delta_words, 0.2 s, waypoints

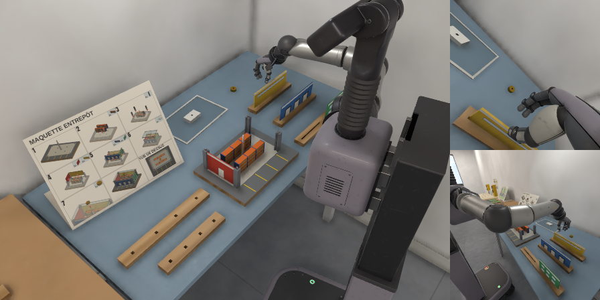R 134 947 1378, 0 100 -1, -64 0 77, 26, tips 13 20 105, 20 59 105, 5 59 106, -9 33 55. Base. Camera 1809, -1 69 72, 100 1 0

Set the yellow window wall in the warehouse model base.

R right 37 down 20 away 37 ccw 9t500500500i500500500m500500500r500500499 B500500500
